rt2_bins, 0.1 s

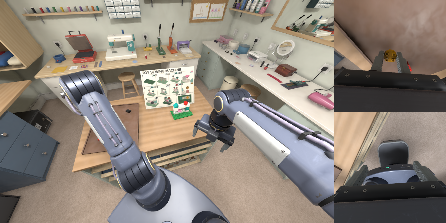R 307 28 262, 0 0 -100, 0 -100 0, 110. L 138 677 68, 0 0 -100, 13 -99 0, 30. Base. Camera 35 46 691, 54 37 -75, 57 -82 0

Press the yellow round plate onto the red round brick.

0 128 128 128 128 128 128 0 128 128 128 128 128 128 254 128 128 128
